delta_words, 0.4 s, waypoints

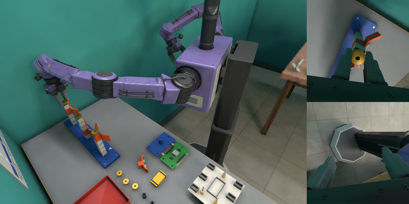R 149 566 1082, 43 87 -23, 68 -48 -56, 94. L -499 570 717, 0 100 0, 46 0 89, 27. Base. Camera 758, -4 64 77, 100 6 0

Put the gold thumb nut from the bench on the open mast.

R right 0 L down 1 near 1 ccw 41 open 16
